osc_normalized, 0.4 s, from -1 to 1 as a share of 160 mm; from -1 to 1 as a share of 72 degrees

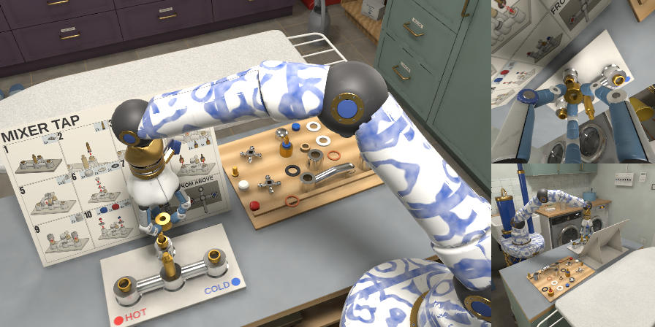R 438 416 128, 0 0 -100, -95 -32 0, 24, tips 0 -20 146, 18 11 146, -18 9 146. Base. Camera -121 432 853, 64 -22 -73, -35 -94 -3

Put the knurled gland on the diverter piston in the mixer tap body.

[-0.013, 0.064, -0.153, 0.002, 0.001, 0.049, 0.86, 0.000, 0.000, 0.000, -0.007, 0.001, 0.000, 0.003, 0.006, 0.006, 0.000, 0.000, 0.000]
